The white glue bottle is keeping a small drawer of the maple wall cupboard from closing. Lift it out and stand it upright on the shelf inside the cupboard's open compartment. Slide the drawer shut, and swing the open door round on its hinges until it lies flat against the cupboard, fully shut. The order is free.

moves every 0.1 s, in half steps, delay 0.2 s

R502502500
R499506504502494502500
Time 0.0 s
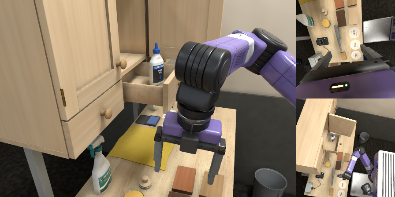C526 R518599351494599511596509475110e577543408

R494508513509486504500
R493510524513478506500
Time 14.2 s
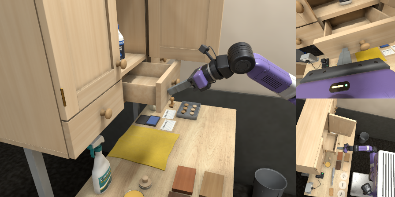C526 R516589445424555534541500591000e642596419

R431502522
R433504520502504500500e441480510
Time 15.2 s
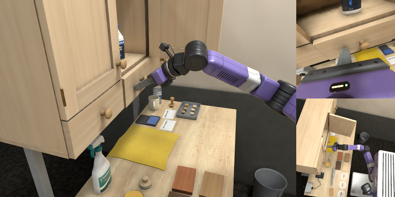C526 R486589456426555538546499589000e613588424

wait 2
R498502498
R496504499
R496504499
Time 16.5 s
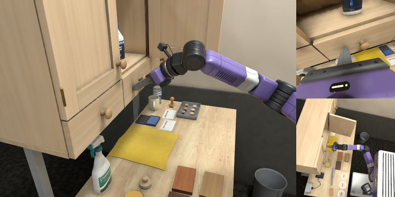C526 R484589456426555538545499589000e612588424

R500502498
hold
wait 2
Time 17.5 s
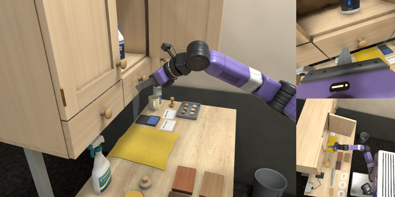C526 R490589455426555539546499589000e614588424

R625520516498514498500
R625522526498514498500
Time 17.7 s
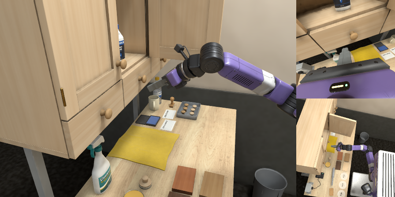C526 R506590455428555543551499586000e630593422

R625518536498516498500e596518471
R627514542496520499500e591512468
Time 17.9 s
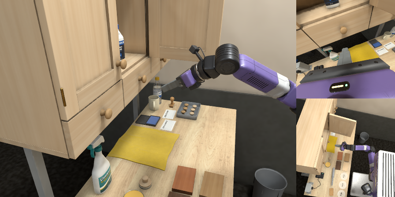C526 R516592457430555545554499584000e635595421

R623506543496520501500
R617500546496520501500
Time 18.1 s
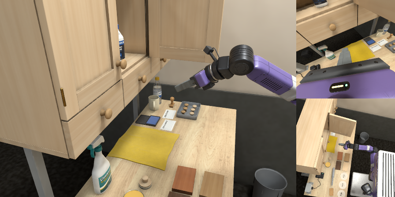C526 R530593461433556549560500580000e646597418

R611494554496522501500
R605486559496524503500
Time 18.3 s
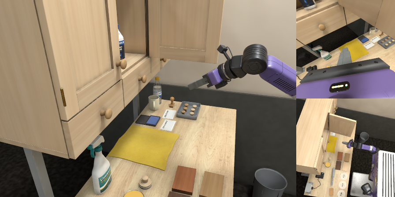C526 R543593466437556554565502576000e655599413

R598472562495524505500
R591458566493526507500
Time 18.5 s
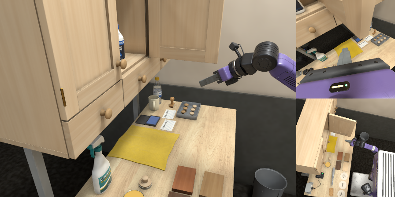C526 R555591472441556558572503570000e661599410

R579438568494526511500e516460497
R562420565494522513500e505446505
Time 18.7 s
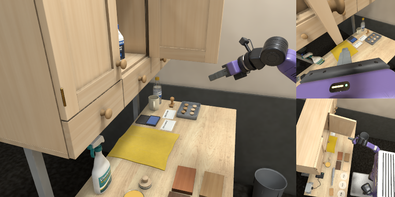C526 R566587479445556562578507563000e666599407

R534402557493516518500e489440514
R503392544492508522500e472440522
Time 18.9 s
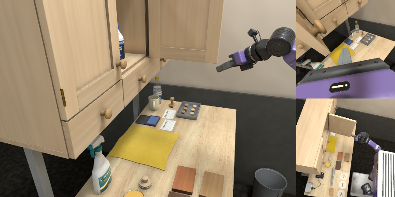C526 R574579487448555566583512555000e668595407

R473390528491498524500e459442529
R454396513491488526500
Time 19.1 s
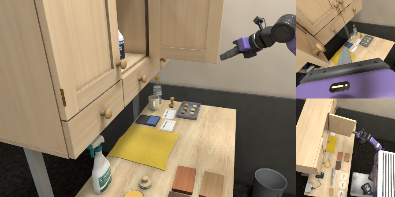C526 R577568492447553566584520551000e667588408

R440418498493478526500
R438444486494470522500
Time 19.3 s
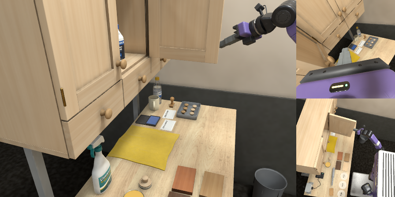C526 R573555495441551563580530552000e662581411

R447468478495470517500
R458486474496474513500
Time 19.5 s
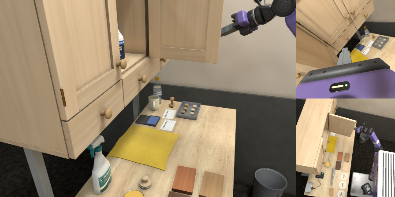C526 R566547495431546555572538558000e656577414

R469498467500482508500
R477502464504492501500e502510500
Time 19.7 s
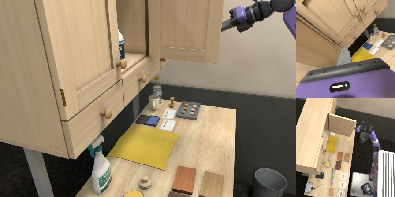C526 R561544493422543546563544565000e651577417

R478504462507500496500e511502496
R477504458511504494500e513496495
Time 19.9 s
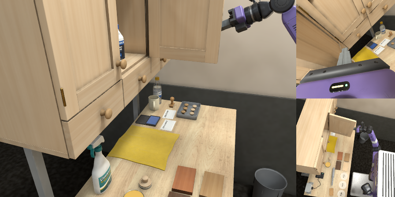C526 R558543489419541542558545568000e650579417

R469504445513504491500e511492496
R460504434514506489500
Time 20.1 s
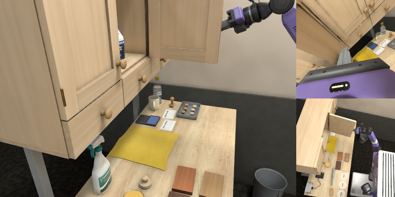C526 R555543485420542544560541569000e651579417

R449506427515506485500
R440506422515504485500
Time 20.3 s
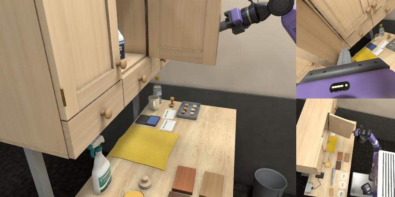C526 R552543479423542547562535570000e652578416

R430502424513502485500e469456508
R423498430511500486500e459444508
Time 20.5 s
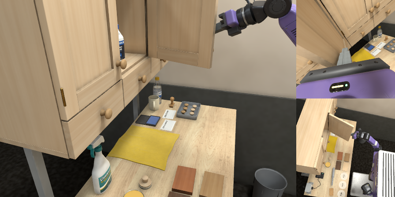C526 R546544471427544552566527570000e652576416

R413498442511498486500e443440509
R407500453509496486500
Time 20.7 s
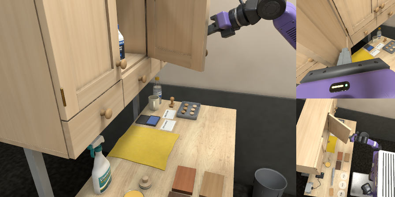C526 R538543464430545555568520571000e649572417

R407502465507494486500
R411504473506492489500
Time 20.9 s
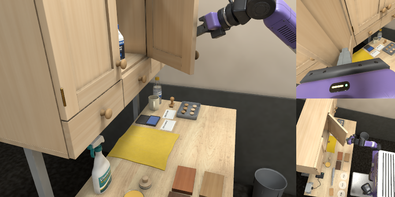C526 R528543458432547556568513572000e643565418

R411506481504490489500
R412508487504488491500
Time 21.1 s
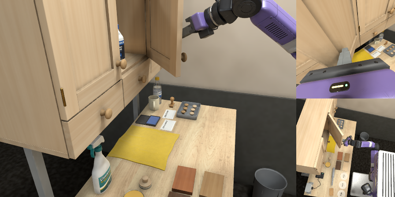C526 R517543455433549555567508574000e635560420

R420508496503488493500e435486501
R427506502501488494500e440486498
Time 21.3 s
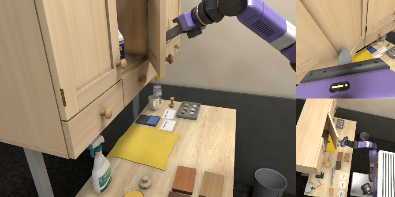C526 R508543454433551553564504577000e626557420

R436504505501488494500e446492496
R442504505501488496500e450496496
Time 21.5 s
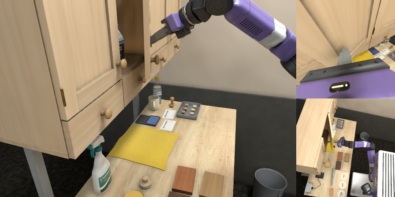C526 R499543454432553551561502579000e618555420

R453502509502490498500e458498496
R463502509500492498500e467500496
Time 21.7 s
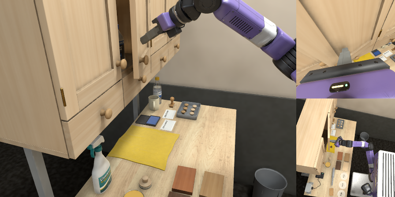C526 R491543455431555547556500583000e609553420

R473502509500494500500e473498497
R479502508500494500500
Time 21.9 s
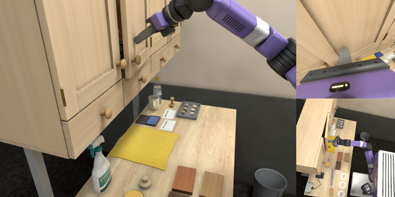C526 R486543456430556544553500585000e605553419

R489502504
hold
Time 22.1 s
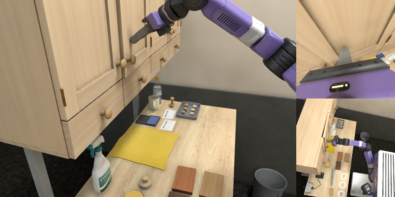C526 R484543457429556543552500586000e603553419

hold
hold
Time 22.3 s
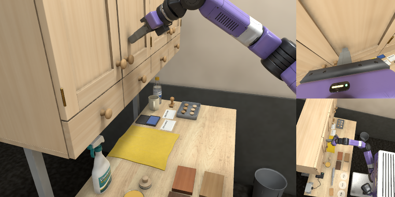C526 R483543458429556542551500586000e602553419

R500504500
R498506500
R498506500
R498506500
R496504499
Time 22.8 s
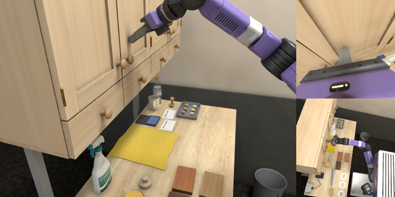C526 R483543458429556542551500586000e602553419

hold
hold
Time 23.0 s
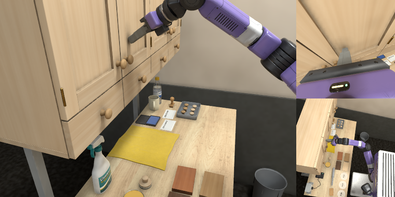C526 R483543458429556542551500586000e602553419

R496504501
hold
R500502498
hold
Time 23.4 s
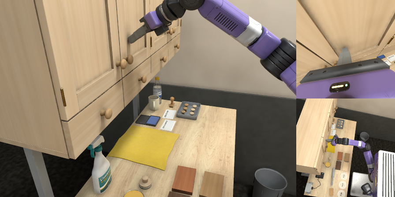C526 R483543458429556542551500586000e601553419

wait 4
R520504490
R541504482500500500540
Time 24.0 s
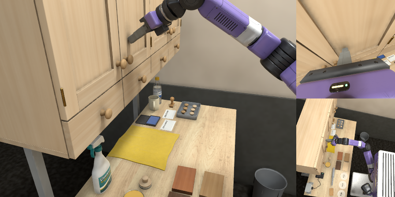C526 R483543458429556542551500586000e601553419

R563502477500500500540
R572500473500500500540
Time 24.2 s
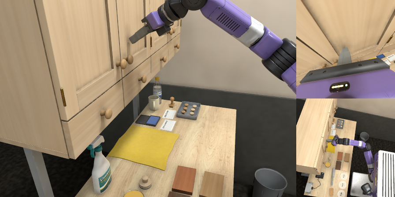C526 R486543457429556542551500586000e603553419

R571502476500500500540e566504503
R561504478500500500540
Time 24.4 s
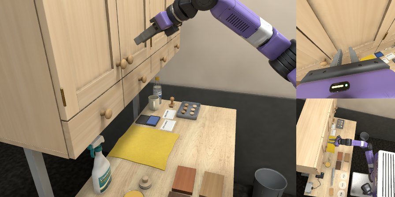C526 R495543453429556543551500586046e613555421

R547506482500500498540
R532506487500500498524
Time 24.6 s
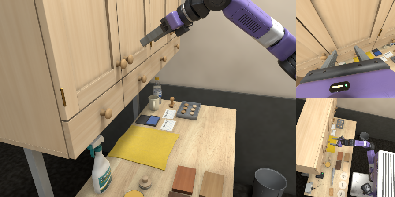C526 R500543451429555543551500586077e616555421

R517504493
hold
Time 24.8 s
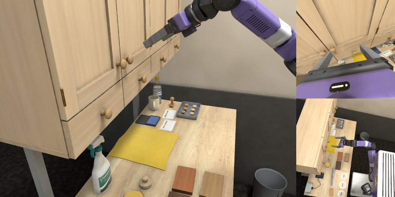C526 R505543450429556543551499586110e621556420

hold
hold
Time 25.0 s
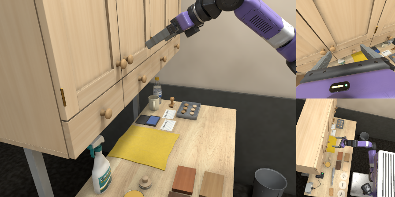C526 R506543449429556543551499586110e623556420

hold
R502504498
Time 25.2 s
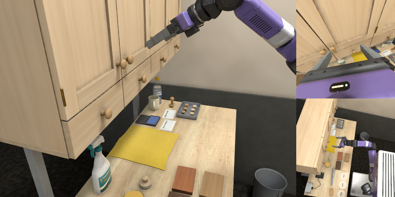C526 R506543449429556543551499586110e623556420

hold
hold
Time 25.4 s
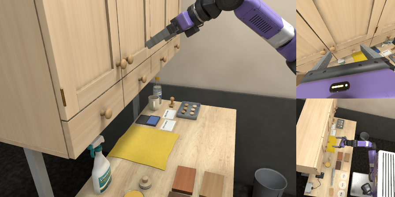C526 R506543449429556543551499586110e623556420

hold
hold
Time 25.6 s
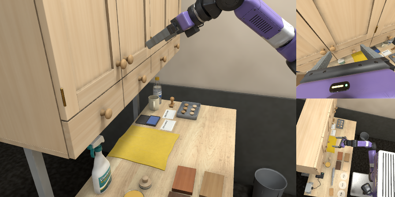C526 R506543449429556543551499586110e623556420

done
